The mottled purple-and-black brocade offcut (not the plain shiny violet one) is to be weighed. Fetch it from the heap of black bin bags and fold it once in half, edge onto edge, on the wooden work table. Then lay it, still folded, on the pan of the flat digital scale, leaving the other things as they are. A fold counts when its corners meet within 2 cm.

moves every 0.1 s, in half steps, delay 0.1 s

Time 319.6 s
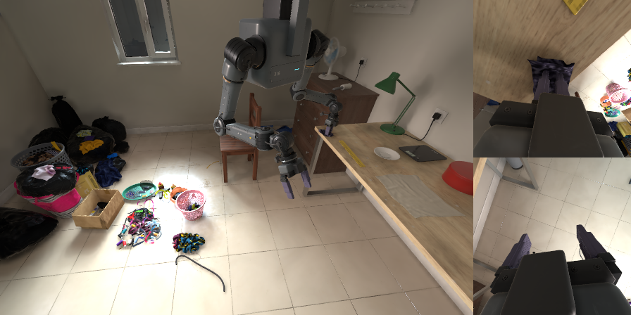C537 R566652391534582454420500441094e487623481 L679702593500600500415500447015e605616587

L512502498498520501500
L512502498498522501500
L512504498500524500500
L512504498500524500500
L511502496500522500500
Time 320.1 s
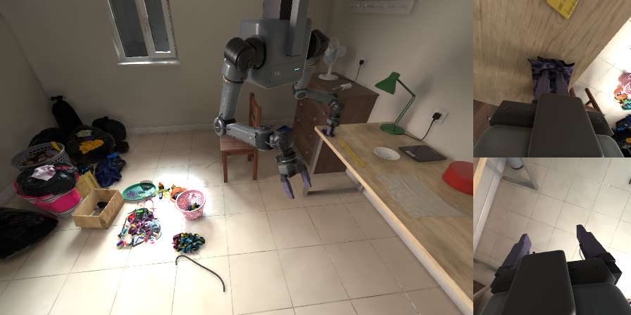C537 R566652391534582454420500441094e487623481 L683702593500600500406500465015e610614591

L511502496500522500500
L511504499500522500500
L509502500500518500500
L506502499500512500500
hold
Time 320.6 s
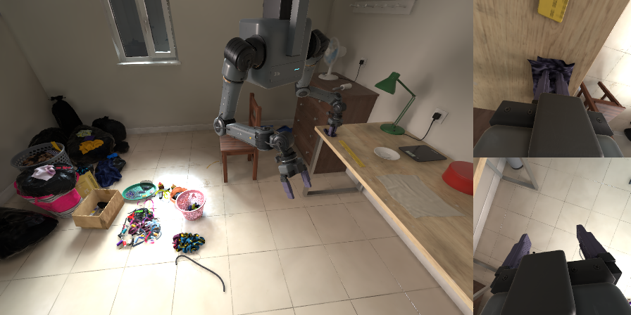C537 R566652391534582454420500441094e487623481 L686702592499600500401500483015e613612593

hold
L500490500
L499478498499502498500
L499468498
L494462497
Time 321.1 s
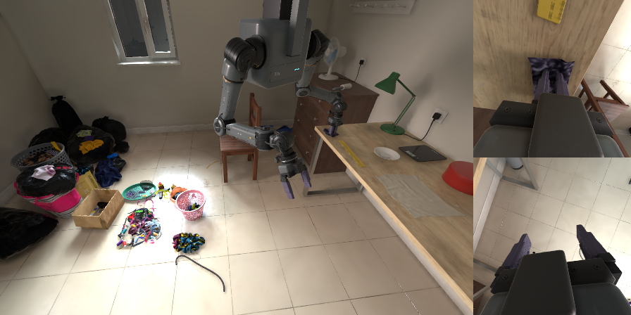C537 R566652391534582454420500441094e487623481 L686699592500600500401500486015e612611594

L487460493
L482464492e489496509
L482472492e490490515
L485478494e494490515
Le498494508
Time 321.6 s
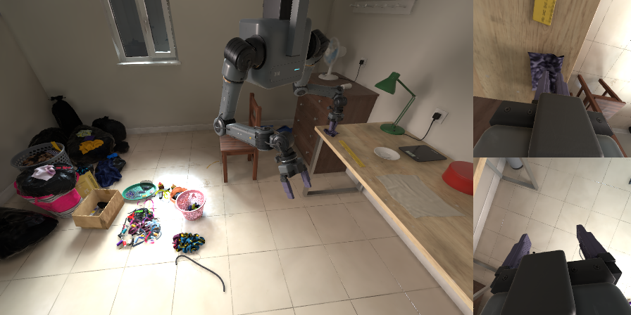C537 R566652391534582454420500441094e487623481 L682689590501600500401501486015e609610596

L497498499498500501500
hold
hold
L500500500500492500540e502494508
L500500500500482500540e503488517
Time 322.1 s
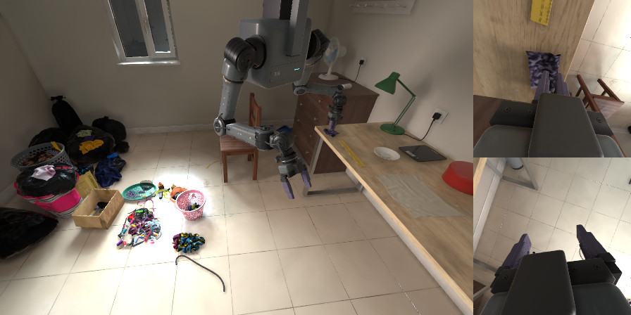C537 R566652391534582454420500441094e487623481 L681688590500600499401500485015e609609598

L499502503500474500540e503486519
L499502503500468500540e503488517
L499502503500466500540e502488515
L497502504500466500540e502488515
L497502504500466500537e502488512
